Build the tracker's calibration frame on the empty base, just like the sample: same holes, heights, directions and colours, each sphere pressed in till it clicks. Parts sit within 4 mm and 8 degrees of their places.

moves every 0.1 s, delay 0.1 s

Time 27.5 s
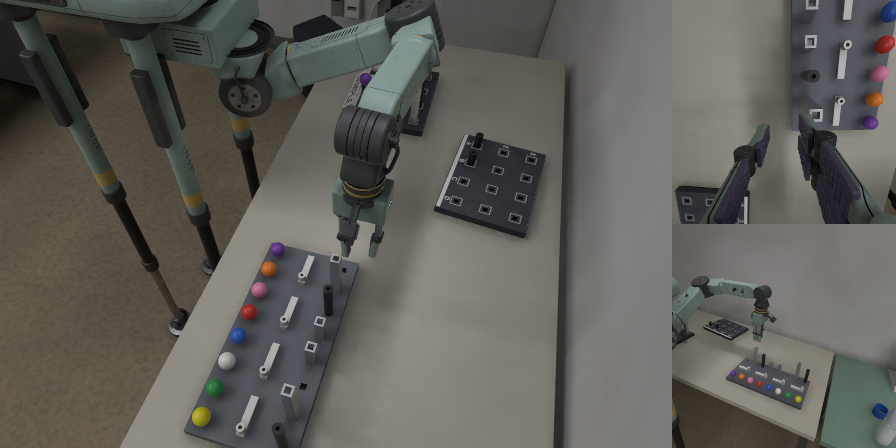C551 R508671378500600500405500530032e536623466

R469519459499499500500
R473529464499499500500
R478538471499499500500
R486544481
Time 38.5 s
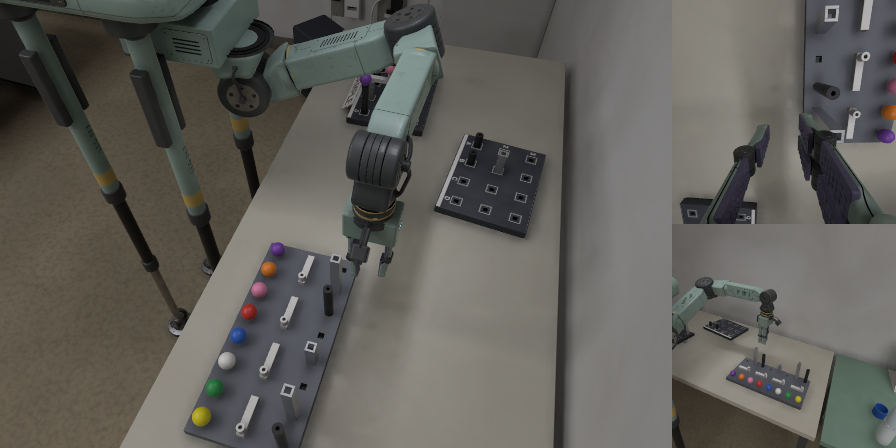C551 R512676371500600500405500531032e535623461

R464509460
R464514460500499500500
R467519462500499500500
R473527468499499500500
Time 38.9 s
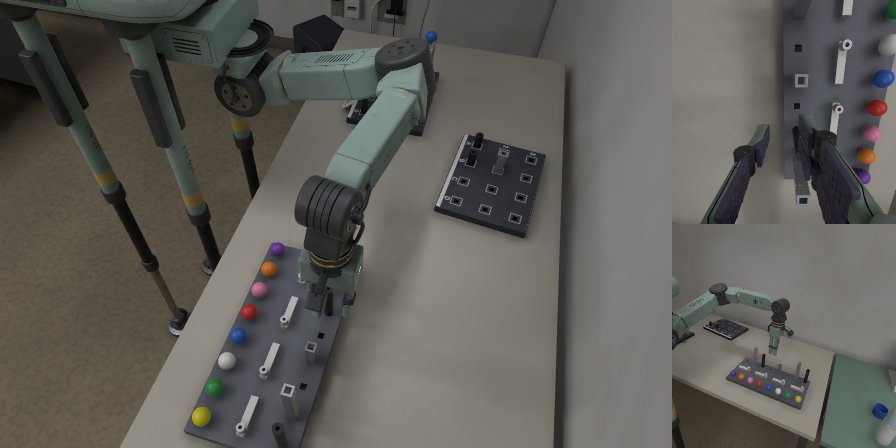C551 R496681354500600501404500529032e530627440

R481533477
R488534486
R495529494
R499519499
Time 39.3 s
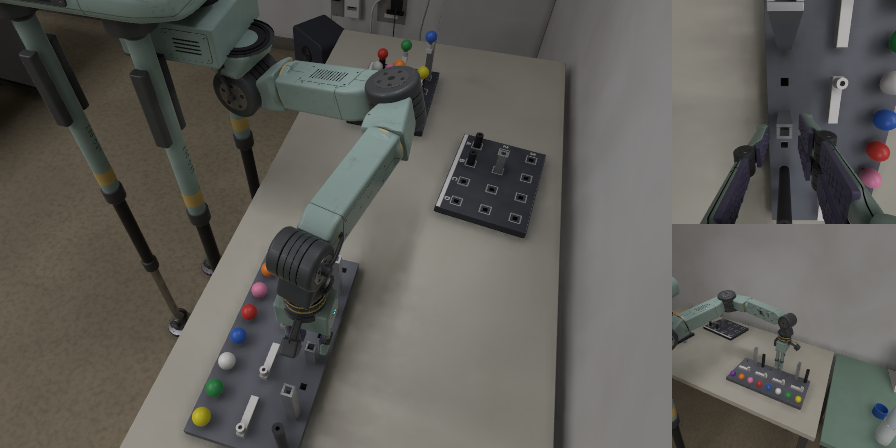C551 R489694345500600501404500528032e525633428

R501509501
hold
hold
hold
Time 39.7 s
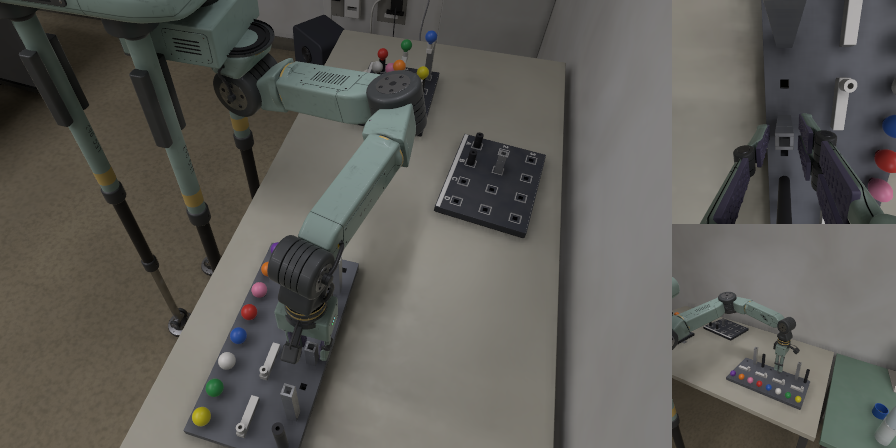C551 R489698345500600500404500529032e526635428

R500506499
R500511499
R500512500
R500509500
R500505500
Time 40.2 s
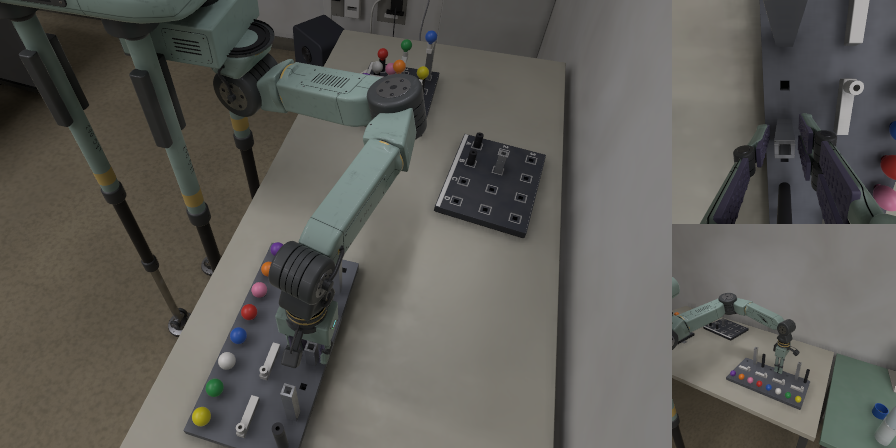C551 R489701345500600500404500529032e526637427

hold
hold
R500500500500499500468
hold
